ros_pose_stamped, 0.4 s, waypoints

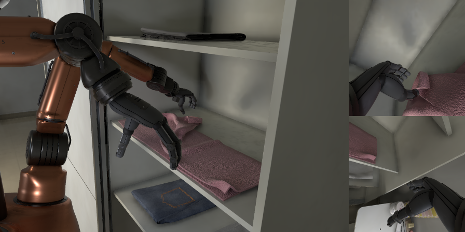R 446 -118 1163, 0 0 -100, 100 0 0, 81, tips 13 -10 103, 18 89 104, 3 90 105, -11 90 102. L 427 556 1057, 15 32 -94, -65 -68 -33, 39, tips 12 -14 104, 18 -65 105, 3 -66 105, -11 -65 102. Camera 568 -532 1373, -17 94 -30, 98 19 3
right_pose: {position: {x: 0.4464, y: -0.1175, z: 1.1626}, orientation: {x: -0.707, y: -0.707, z: 0.000, w: 0.000}}
right_gripper: {position: 0.0806}
right_thumb: {thumb_x: 0.0125, thumb_y: -0.0103, thumb_z: 0.1033}
right_index: {index_x: 0.0177, index_y: 0.0890, index_z: 0.1043}
right_middle: {middle_x: 0.0033, middle_y: 0.0896, middle_z: 0.1053}
right_ring: {ring_x: -0.0105, ring_y: 0.0899, ring_z: 0.1022}
left_pose: {position: {x: 0.4269, y: 0.5562, z: 1.0575}, orientation: {x: -0.917, y: 0.356, z: -0.013, w: 0.177}}
left_gripper: {position: 0.0389}
left_thumb: {thumb_x: 0.0121, thumb_y: -0.0138, thumb_z: 0.1042}
left_index: {index_x: 0.0176, index_y: -0.0651, index_z: 0.1051}
left_middle: {middle_x: 0.0033, middle_y: -0.0656, middle_z: 0.1050}
left_ring: {ring_x: -0.0107, ring_y: -0.0655, ring_z: 0.1023}

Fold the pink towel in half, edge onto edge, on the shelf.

right_pose: {position: {x: 0.4464, y: -0.1184, z: 1.1624}, orientation: {x: -0.707, y: -0.707, z: 0.000, w: 0.000}}
left_pose: {position: {x: 0.4282, y: 0.5588, z: 1.0587}, orientation: {x: -0.916, y: 0.360, z: -0.014, w: 0.179}}
left_gripper: {position: 0.0385}
left_thumb: {thumb_x: 0.0122, thumb_y: -0.0137, thumb_z: 0.1042}
left_index: {index_x: 0.0176, index_y: -0.0642, index_z: 0.1051}
left_middle: {middle_x: 0.0033, middle_y: -0.0646, middle_z: 0.1050}
left_ring: {ring_x: -0.0106, ring_y: -0.0651, ring_z: 0.1024}
